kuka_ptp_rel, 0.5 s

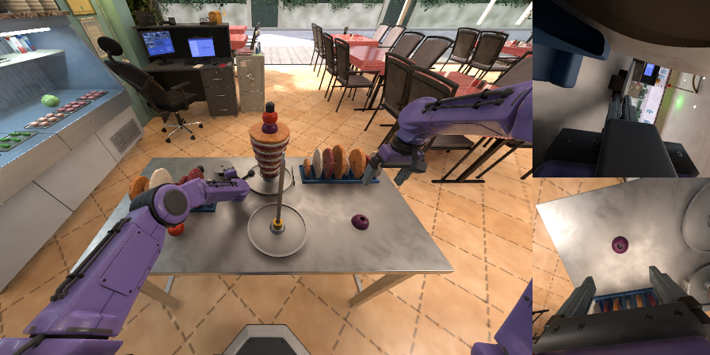R joints 153 10 -11 90 16 -73 8, 526 -368 216, 0 0 -100, 0 100 0, 94. L joints 92 -1 28 52 23 62 25, 774 194 28, 87 40 -29, 27 12 96, 7. Torso joints 681. Base. Head 0 45. Camera 131 0 620, 71 0 -70, 0 -100 0

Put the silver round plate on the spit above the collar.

R: PTP_REL {A1 0.11, A2 0.03, A3 -0.04, A4 0.12, A5 -0.03, A6 0.06, A7 -0.06}
L: PTP_REL {A1 1.68, A2 -0.95, A3 -1.85, A4 1.96, A5 -2.88, A6 3.54, A7 1.98}
L: GRIP(4.1)
